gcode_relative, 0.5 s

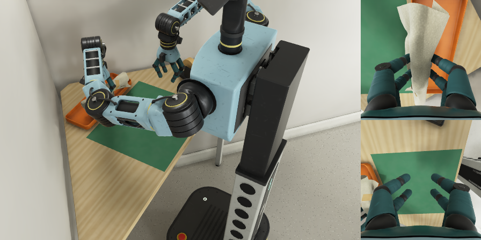R 341 -129 990, 0 1 -100, -100 0 0, 39, tips 19 -28 131, 19 28 131, -19 29 131, -19 -28 131. L 552 37 928, 0 0 -100, 100 0 0, 28, tips 19 22 130, 19 -22 131, -19 -21 131, -19 21 131. Base. Camera -248 803 1884, 35 -60 -72, -87 -50 0

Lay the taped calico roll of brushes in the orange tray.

T1 G91 G1 X0.0 Y0.0 Z0.0 A0.0 B0.0 C0.0 S39.9
T2 G91 G1 X36.2 Y7.2 Z-1.3 A0.1 B0.1 C1.3 S12.8
